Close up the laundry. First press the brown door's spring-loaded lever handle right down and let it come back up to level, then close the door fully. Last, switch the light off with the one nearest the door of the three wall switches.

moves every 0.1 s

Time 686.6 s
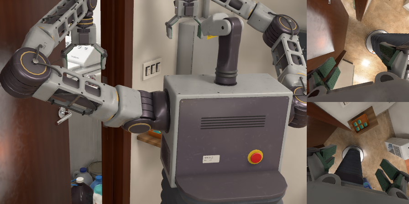C521 R534596679500600500599500516112e621582652 L445610611500600500599500516112e422587519

R502499499 L502499499
L501502502e502494502
L499506507500501502500e508486501
L496514515501502503500e505485507
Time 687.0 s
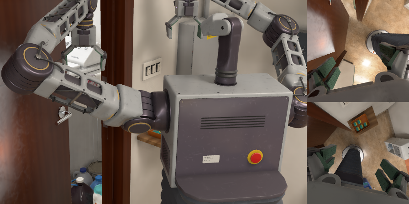C521 R534596679500600500599500516112e621582652 L444611613499600500599501516112e423584519

L493522525501504505500e497491517
L490528532501504506500e492494525
L489532535502505506494e491496528
R501498499 L489532536502505506500
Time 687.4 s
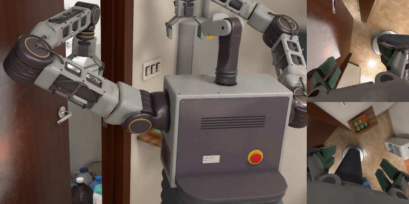C521 R534596679500600500599500516112e621582652 L440624627491600501599509510110e422580529

L490531535502505507489
L491531534503505508500e501486530
L490531534503505508500e504484532
L489532535503506508492e501489535
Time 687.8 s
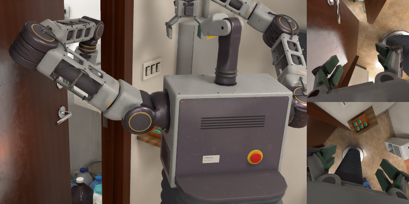C521 R534596679500600500599500516112e621582652 L435640644480598504598520502097e422574542

L488533535503506507500e500493537
L486533535503507508490
L486532535503507509500
L486532534503507509489
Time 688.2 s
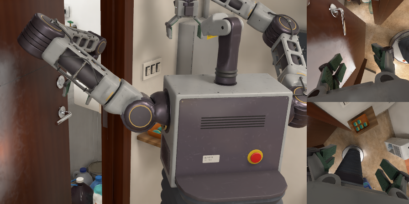C521 R534596679500600500599500516112e621582652 L429655660469595509594532493080e423571559

L485533534503507510500
L485533533504508511486
L484535531504509512500
L483535529503510512483e503512538
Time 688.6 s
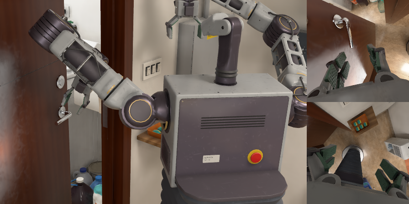C521 R534596679500600500599500516112e621582652 L422671675455588517586547483059e427572576

L482534527503511513500e499519535
L482531524504510513494e497520531
L485524518504509512500e496520523
L489517512503507509500e494520515
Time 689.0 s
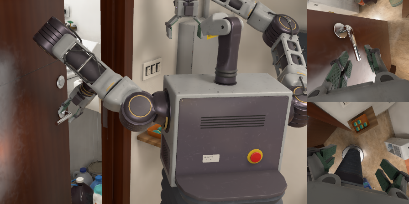C521 R534596679500600500599500516112e621582652 L415685685444578527574562474047e426579589

L492511506e493518508
L495504503e494512504
hold
hold
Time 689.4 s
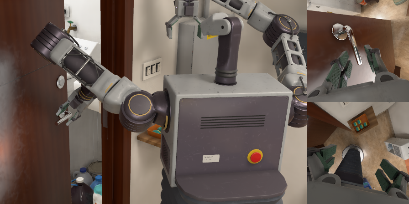C521 R534596679500600500599500516112e621582652 L413687686443577529572564473047e424584590

hold
hold
hold
hold
L501496498
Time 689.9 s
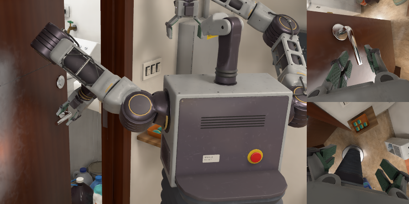C521 R534596679500600500599500516112e621582652 L413687686443577529572564473047e424584590

hold
hold
L502498499
hold
L501498499500500501503
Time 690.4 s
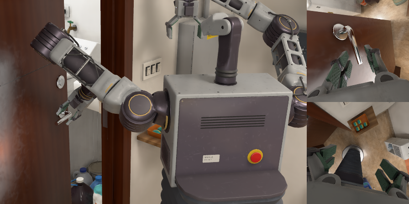C521 R534596679500600500599500516112e621582652 L413687686443577529572564473047e424584589

L499501500
L496505501500500500492
L490512503
L485518505500500501488
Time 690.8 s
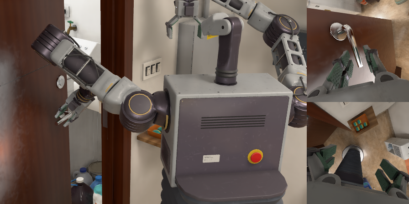C521 R534596679500600500599500516112e621582652 L411690687442577529572564473040e424586591

L485517506
L489511505501501500494
L493506503
L496503500
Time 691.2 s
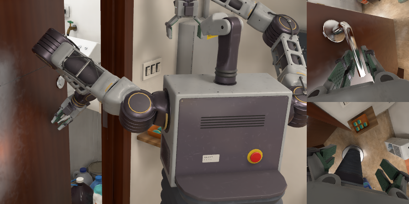C521 R534596679500600500599500516112e621582652 L405696690442576529572565473029e423590594

hold
L501499499
L501498500500500501479
hold
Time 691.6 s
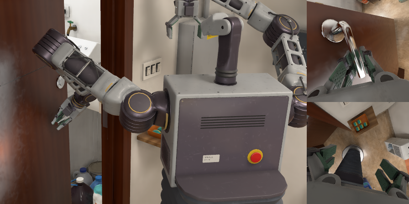C521 R534596679500600500599500516112e621582652 L404697690442576529571565473016e423590595

hold
hold
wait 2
L502501499504500498500
L502505500509500496500
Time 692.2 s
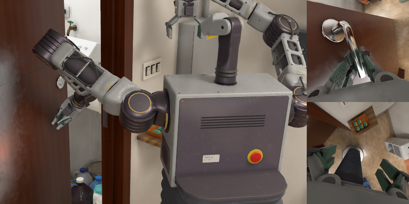C521 R534596679500600500599500516112e621582652 L404697690442576530571565474016e423590594

L502508501514500495500
L503510502517500494500
L503510503518500493500
L504510504518500493500
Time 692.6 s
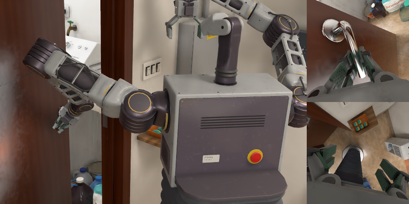C521 R534596679500600500599500516112e621582652 L405702691448572546576564488017e416597587

L504510505518500493500
L504510506518500493500
L504508506517500493500e492523492
L504507507516500493500e496517498
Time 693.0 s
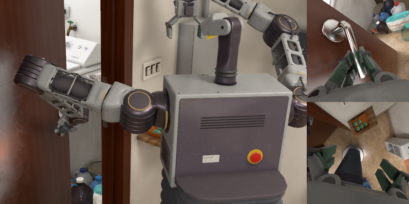C521 R534596679500600500599500516112e621582652 L406706694454562564582557503017e411608580

L504505506515500494500e498512501
L504504505513500495500e500510504
L503502504510499495500e500508505
L503501504508499496500e500507505
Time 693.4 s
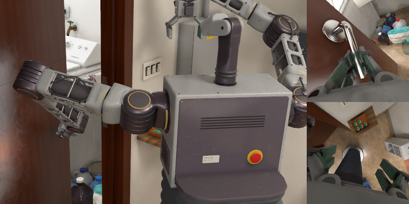C521 R534596679500600500599500516112e621582652 L407709696458551575586550513017e410612580

Le502500508
L503499501502499497500e503496507
L502497498497499499500e505490508
L500495496492499501500
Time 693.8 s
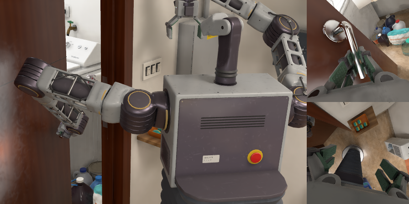C521 R534596679500600500599500516112e621582652 L407709696459551576586550512017e411609582

L499492494487498503500
L499490493484498504500
L499489493483498505500
L499489494484498505500e521473524
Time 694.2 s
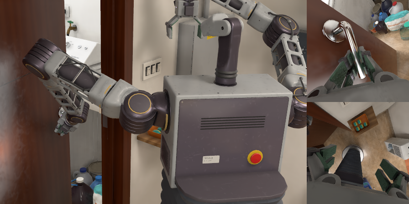C521 R534596679500600500599500516112e621582652 L406705693455564562581558499017e419594589

L499488495484497505500e516482518
L499487495484498506500e511490513
L499487495483498506500e507497511
L500488496484498505500e503503508
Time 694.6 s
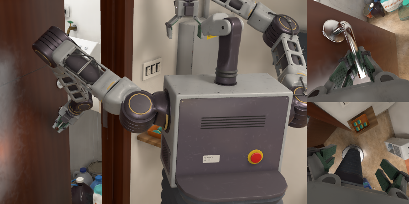C521 R534596679500600500599500516112e621582652 L405700691448573543575564483016e424588594

L500489497486498505500e501506508
L500491498489498504500e500508507
L501493498492498503500e500508507
L501495498495498502500e500507506
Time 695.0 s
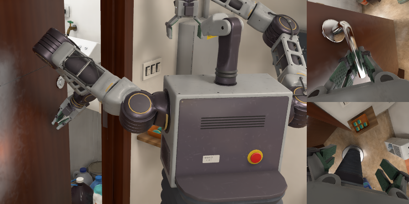C521 R534596679500600500599500516112e621582652 L405697690443576530572564473017e424590595

Le501504506
hold
L501495499498501501500
hold
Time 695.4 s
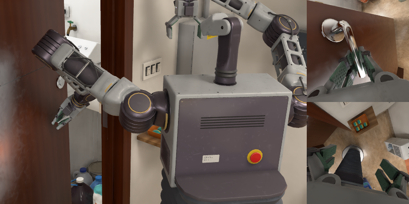C521 R534596679500600500599500516112e621582652 L404697690442576528572564473016e423591595

hold
L507495497
L514495494498503501500
L524496489498505501500
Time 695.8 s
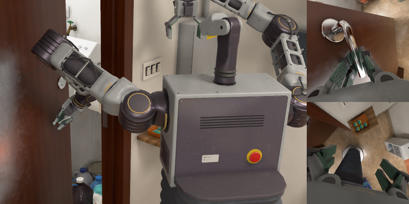C521 R534596679500600500599500516112e621582652 L406697689442576529571565472016e423590594

L532496484498506501500
L539497480498507501500
L541497477498507500500
L539497477498507500500
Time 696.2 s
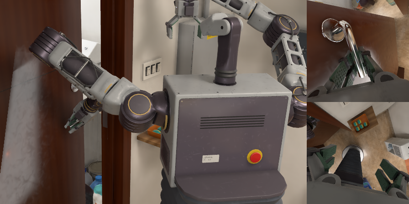C521 R534596679500600500599500516112e621582652 L422697680445576535568565465017e422587590

R501499499 L535497479498507500500
L529496482498506500500
L524496484498505501500
L519496487498504501500
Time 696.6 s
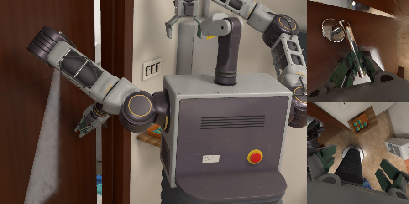C521 R534596679500600500599500516112e621582652 L432697672447576538565565461017e422586587

L516496489498503501523
L514495490498503500500
L513496490498503500500
L512500489499502500500
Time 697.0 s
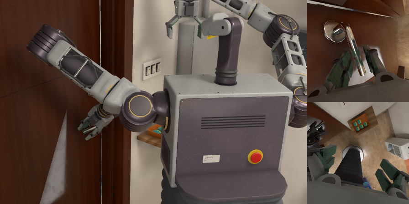C521 R534596679500600500599500516112e621582652 L439696668449576540563565457040e421585585

L512501489499502500500
L512500490499502500500
L512498490500502500500
L512498490500503500500
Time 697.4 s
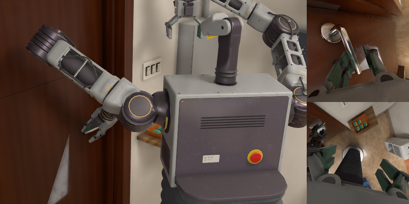C521 R534596679500600500599500516112e621582652 L442696664450576541562565455040e421584585

L513498488500503500500
L512498489
L510499492500501500500
L507499495
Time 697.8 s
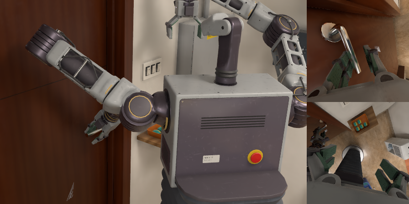C521 R534596679500600500599500516112e621582652 L447696660451576543560565454041e421584584

L506499495499502500500
hold
hold
hold
L501495498
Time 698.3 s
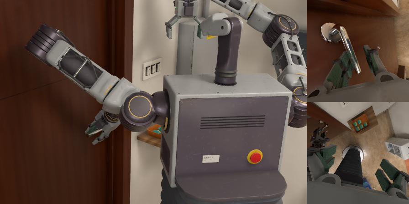C521 R534596679500600500599500516112e621582652 L447696660451576543560565453041e421584584

L499490498
L504482494
L512477488500500499508
L518474485497500495500e502488482
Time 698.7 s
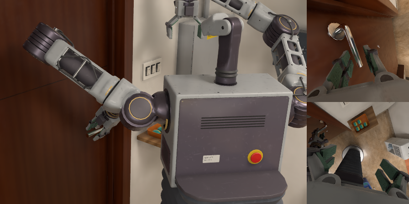C521 R534596679500600500599500516112e621582652 L449690657452577543560564452044e421582578

L521473484494499491522e500489476
L526472483492500488500
L529472482491500487523
L530472482492500488500
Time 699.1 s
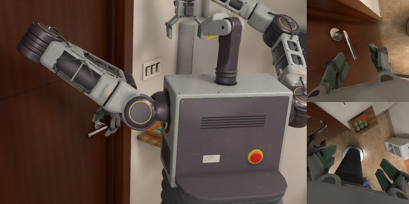C521 R534596679500600500599500516112e621582652 L458680651463586535568551447068e419579566

L530474483493500490510
L523480487494500493500
L515487492496500496500
L508494496
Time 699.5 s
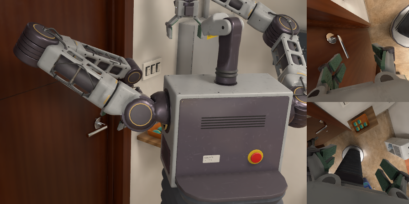C521 R534596679500600500599500516112e621582652 L468670644475593526573536442084e419578561

L503497498
L501498499500499499500
hold
R502499499 L501498499500500500500
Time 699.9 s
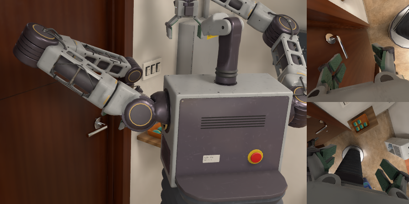C521 R534596679500600500599500516112e621582652 L469670643476594526574535443084e419579560

R501505502502498501500e503498499
R498513506504496503500e508496498
R495524512506493505500e512496498
R492534518508491506490e514505502
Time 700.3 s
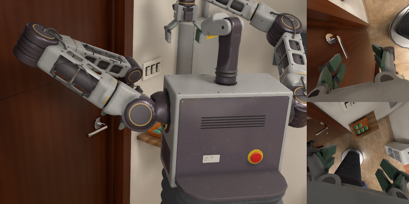C521 R532603682497600505597502523112e625580651 L469670643476594526574535443084e419578561

R490538521510489507500e513515507 L501499499
R489539521511488508481
R489537519511488508500
R489534518511488508487
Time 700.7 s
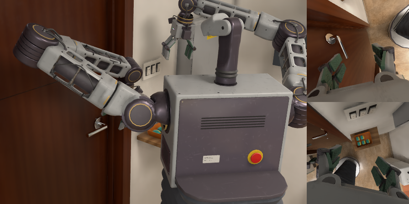C521 R528620692485597519592507540092e631588654 L469670644476594526574535443084e419579560

R488530516512488508500
R488527515512488508487
R488525514511488508500
R487522514511487508487
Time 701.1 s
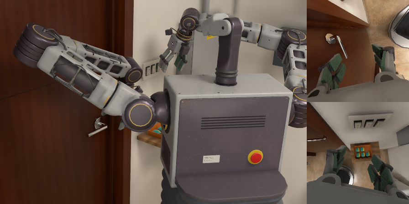C521 R522633699470590531582508557072e635596657 L469670643476594526574535443084e419579560

R488519514511487509500
R489516513511488509487
R488513512512488508500
R487510512512488508493e505514503
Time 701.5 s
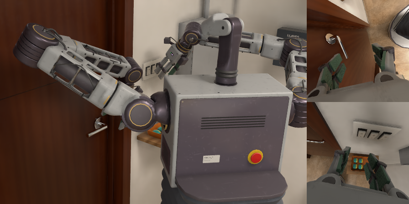C521 R516641706454580538569505572051e640604658 L469670643476594526574535443084e419579560

R488507510510489507500
R491504509508491506500
R493502507506494504500
R494501505503497503500
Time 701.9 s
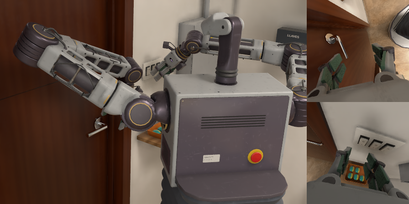C521 R511644710443572541558500581047e641608659 L469670643476594526574535443084e419578560

R497499502
R500498500
hold
hold
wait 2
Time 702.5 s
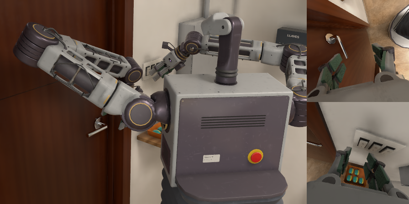C521 R510644711442571541557500582047e640609659 L469670643476594526574535443084e419578560

R502498498
R503497498
hold
hold
hold
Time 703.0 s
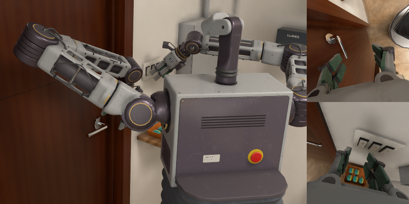C521 R511643711442571541558500582047e641609659 L469670643476594526574535443084e419578560

R500499499500500500460
R499498501500500500460
R497498502500501500460
R497498502500501500470
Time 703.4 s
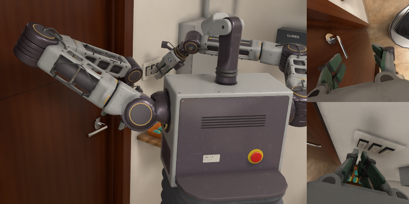C521 R509643712442571541558500581000e640609659 L469670643476594526574535443084e419578560

R497498502
R497498502
R497498502
R497498503
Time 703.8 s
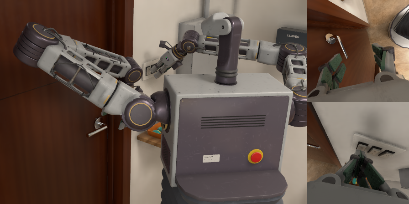C521 R508643713442571541558500581000e637609660 L469670643476594526574535443084e419578560

R497497503
R497498502
R497498501
R497498502
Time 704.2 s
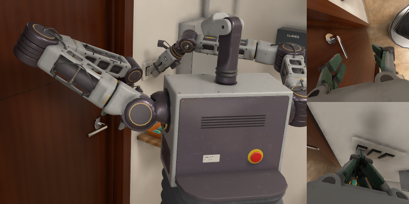C521 R506643715442571541558500581000e635609660 L469670643476594526574535443084e419578561

R497498502
R497499502
R502499499
hold
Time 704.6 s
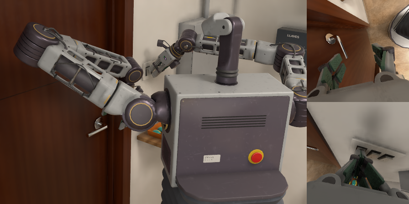C521 R505643715442571541558500581000e634609660 L469670643476594526574535443084e419578561

hold
hold
hold
R501498499
R502498499
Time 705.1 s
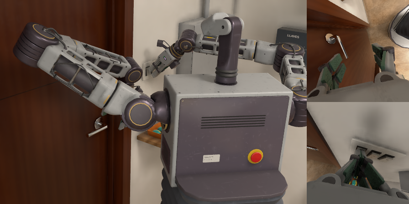C521 R505643715442571541558500581000e634609660 L469670643476594526574535443084e419578560

R507499495
R515499490501500500511
R525497484
R533494478500500500532
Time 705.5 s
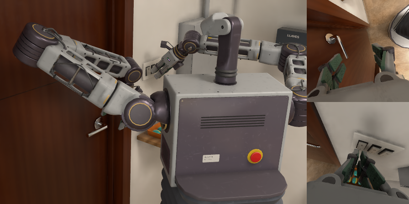C521 R511643711443570542558499581011e641608659 L469670644476594526574535443084e419578561

R539492475
R542490474499499500536
R539490475
R533491477500500499536
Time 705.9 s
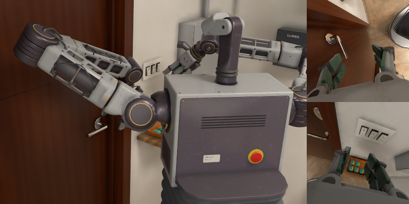C521 R525640701442570541558500582051e658608653 L469670643476594526574535443084e418579560

R523492483
R515494489
R507496494
hold
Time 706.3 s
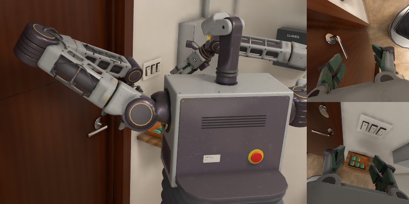C521 R534637695443571542558499581079e665608649 L469670643476594526574535443084e419578561

hold
hold
hold
hold
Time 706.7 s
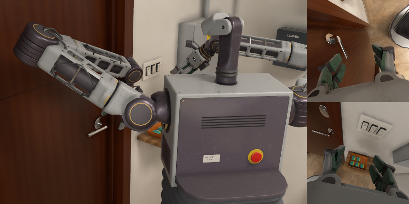C521 R534637695443571541558499581079e665608649 L469670644476594526574535443084e419578561

hold
hold
R501499499
hold
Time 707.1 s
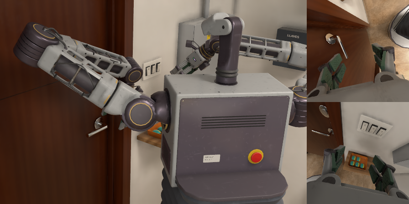C521 R534637695443571541558499581079e664608649 L469670643476594526574535443084e419578561

hold
